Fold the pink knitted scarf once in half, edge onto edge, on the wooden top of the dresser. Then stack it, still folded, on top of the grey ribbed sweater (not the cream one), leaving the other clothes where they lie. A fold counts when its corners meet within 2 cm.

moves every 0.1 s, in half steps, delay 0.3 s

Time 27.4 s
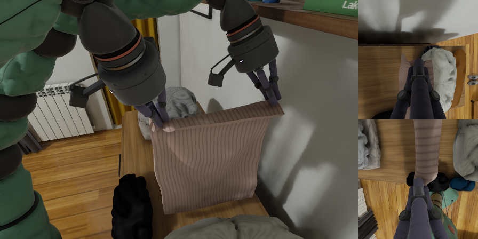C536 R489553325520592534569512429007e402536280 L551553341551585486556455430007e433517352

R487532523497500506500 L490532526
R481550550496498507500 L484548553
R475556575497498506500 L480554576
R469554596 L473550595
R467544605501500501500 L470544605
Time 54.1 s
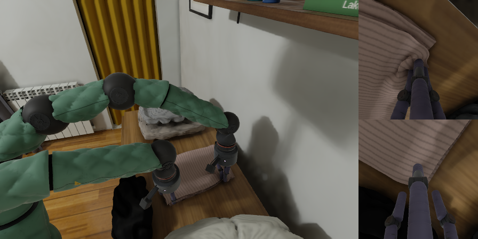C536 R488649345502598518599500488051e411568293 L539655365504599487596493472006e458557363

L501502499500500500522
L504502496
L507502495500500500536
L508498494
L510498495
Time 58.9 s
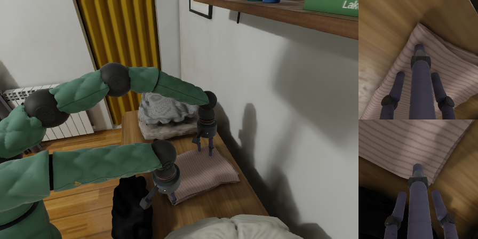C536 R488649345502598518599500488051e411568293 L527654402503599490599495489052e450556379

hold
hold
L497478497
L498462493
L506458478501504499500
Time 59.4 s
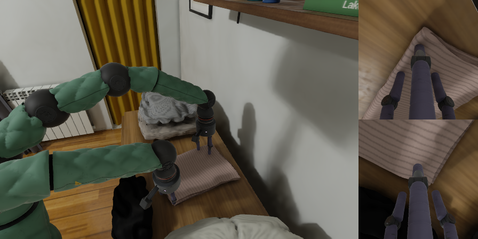C536 R488649345502598518599500488051e411568293 L526654404504599490600496492052e450556380

L510472466501506499500
L510498468500506500500
L505518483500504500500
L497526500
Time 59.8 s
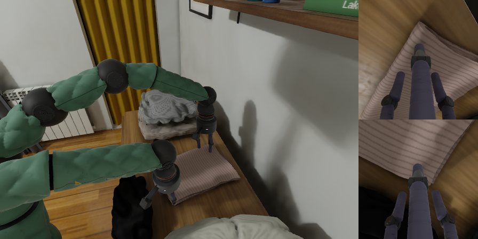C536 R488649345502598517599500488051e411568293 L527649402504599491599495490052e449553379

L493524507
L491514513500498500500
L491506513500496500500
L491500516500496500500
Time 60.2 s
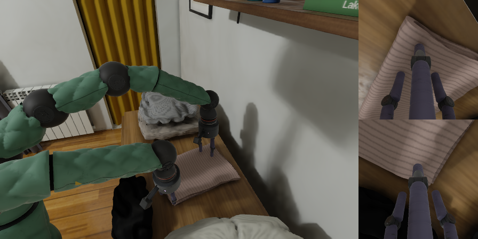C536 R488649345502598517599500488051e411568293 L528653400503599491599495488052e450554377

L488498516500496500500
L488496516500496500500
L488496516500496500500
L492496512
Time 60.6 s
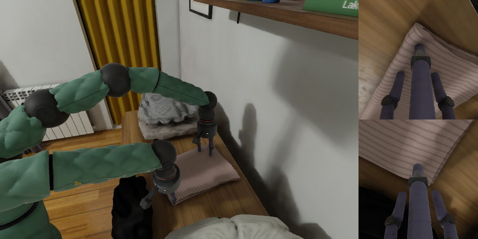C536 R488649345502598518599500488051e411568293 L527654402503599491599496490052e450556378

L496496504500498500500
hold
hold
hold
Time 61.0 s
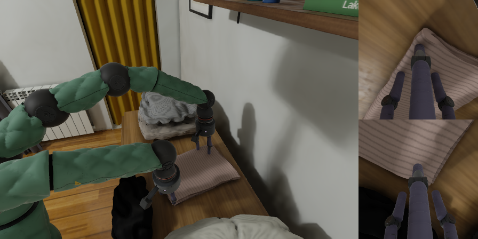C536 R488649345502598518599500488051e411568293 L526655405503599491600496492052e450556380

L496474499
R496496499501500501500 L498454496500500500495
R497496497504500501500 L513446474507502501500
R500496497506500503500 L527456446514504505489
R503496497510500504500 L543474417522506509500
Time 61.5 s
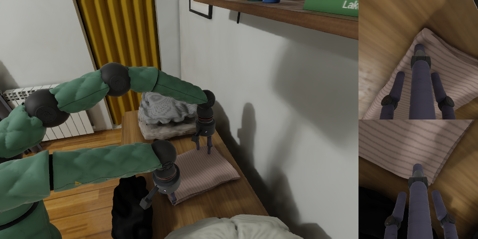C536 R488649345502598518599500488051e411568293 L526654405503599490600496492052e449556380

R504496498512500505500 L553488403525506512483
R504496498512500505500 L557498395526508510500
R504498498512498505500 L557500395526508510477
R504498498513498504500 L554500395526508510500
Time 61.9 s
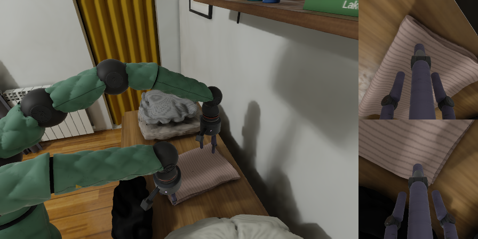C536 R488649345500598521599502488051e412570292 L530646397501600498600499490052e451552374

R503496497513500504500 L553500400526506510474
R501496499510500504500 L544502416523506507500
R500498497507500504500 L532508435517504505500
L518516462510502504500
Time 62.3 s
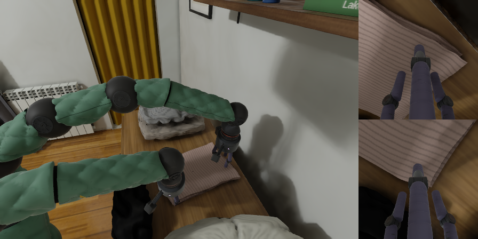C536 R490649345497596528599506489051e413573291 L541647378494599514599508486043e461560359

L508526480
L501532490
L498532493
L496524502
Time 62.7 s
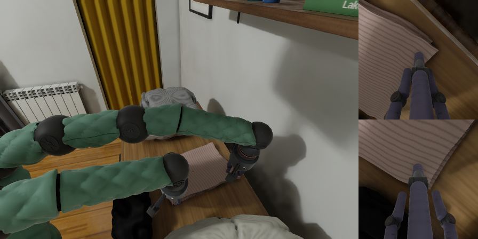C536 R491649344495594533599509489051e414577290 L548649365490596525598514485026e467574346

L491514510
L488504516
L485498519
L485496519
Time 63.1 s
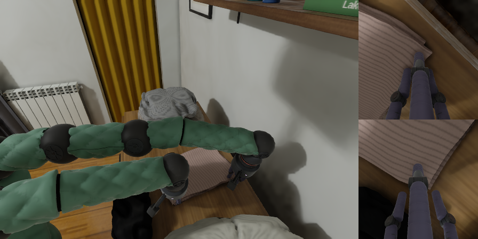C536 R491649344495594533599509489051e414577290 L550655364490596526598515485026e469583344

L488496519
hold
L490496505
hold
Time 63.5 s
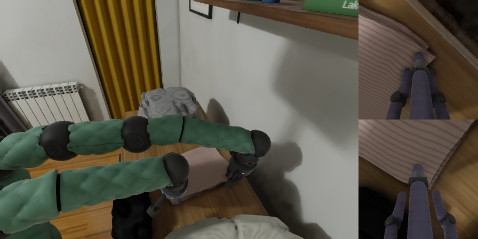C536 R491649345495594533599509489051e414577290 L548656368490596526598514485026e468580347

hold
hold
L496496499
hold
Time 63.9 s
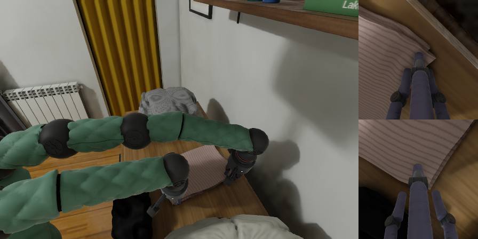C536 R491649344495594533599509489051e414577290 L548656369490596526598514485026e468579348

L494486500
L493468502500500497500
R496492499493500496503 L496448504494502492519
R499486499483502492500 L499436507482504481500
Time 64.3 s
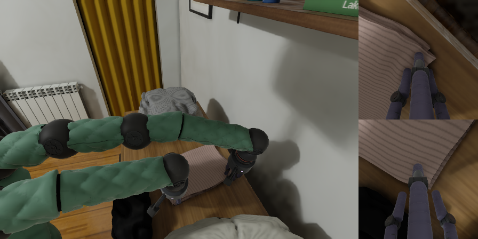C536 R491649345495594533599509489051e414577290 L548656369490596526598514485026e468579348

R501480501475502488505 L500436508473504476530
R501482501475502488500 L500444508473504476500
R499486499481500491500 L500460506479504481500
R497492497488500495500 L499478501488502489500
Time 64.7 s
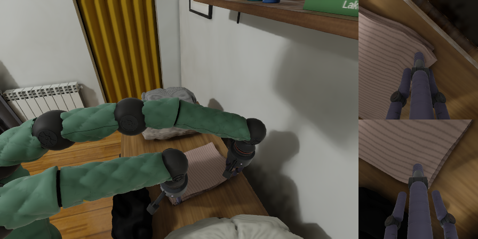C536 R492648345497596527599506489051e414577291 L548648370497598520598507483026e465569351

hold
L497494497
R493498496
hold
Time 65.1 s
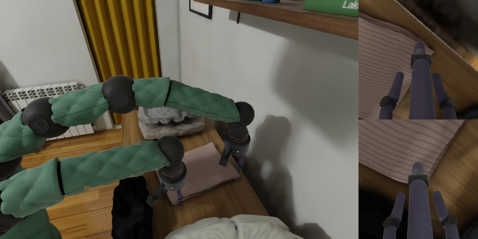C536 R493646345502599516599500488056e412579296 L549642371507599509598494481056e460557357

L496496499
hold
hold
R491496498
R491496498500500500503 L496498499500500500503
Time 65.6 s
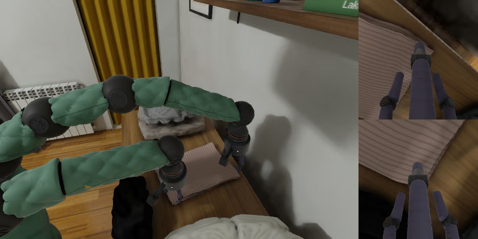C536 R493646345502599516599500488056e412581297 L549642371507599508598494481056e460556358

R491500498496498496500 L489508498502494504500
R490506499490494493507 L477520495500488508507
R487512499485492492500 L469532493501482514500
R490516499483492492500 L464536492502480515500
R490518499487494494500 L471536493502484513500
R491522498491496495500 L480532495500490508500
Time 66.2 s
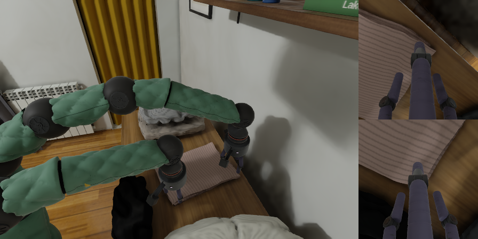C536 R493647345503599514599498489056e412580297 L548644371505599509599497484063e460558357

R490522496 L489530498
R493526496 L494526500
R493526496 L496526499
R493526496 L497524500
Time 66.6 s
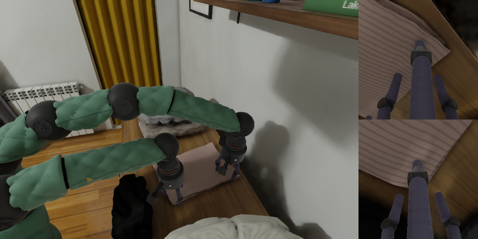C536 R492651346507600505600494494063e411582300 L543651370496599509600505494063e462562357

R494516497500500500500 L497516500
L497504500
hold
hold
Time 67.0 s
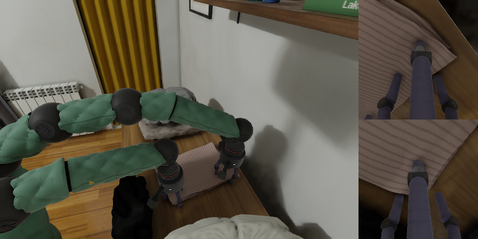C536 R492656345507600505600493494063e411585300 L543656370495599509600506495063e463566357

hold
hold
hold
R493496499500500500485 L494498500500500500490
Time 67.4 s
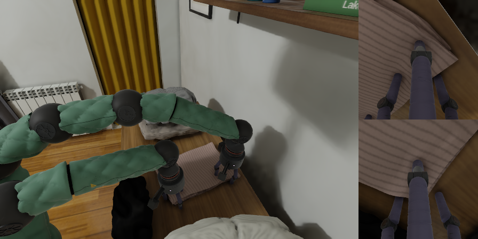C536 R492657346507600505600493494063e411588301 L543657370495599509600505495063e463566357

R493496499500500500469e496530504 L493498499500500500490
Re497528506 L490498499500500500490
R491496498 L489498501
hold
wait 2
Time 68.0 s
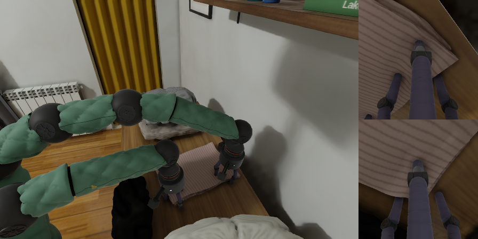C536 R492657346507600505600493494061e410592302 L542657370495599509600505495063e463566357

L496498499500500500490
L496498499500500500490
L497500497500500500490
L497500497500500500490
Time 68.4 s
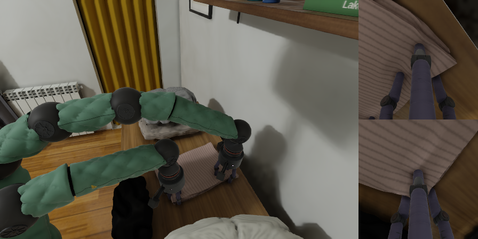C536 R492657346507600505600493494032e410592302 L541657370495599510600506495053e462565357

L497502497499500499490
hold
hold
hold
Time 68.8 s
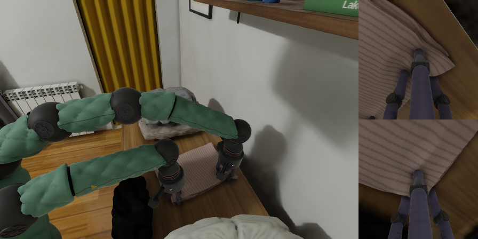C536 R492657346507600505600493494032e410592302 L541657370495599510600506495035e462565357

R489482498503500500490e508440491 L494482500500502500490
R487462502506500500490e506406484 L492464503500502500490
R483434506510500498490e502380480 L488438508500500500490
R481418509511500497500e495402485 L485418511499500499490
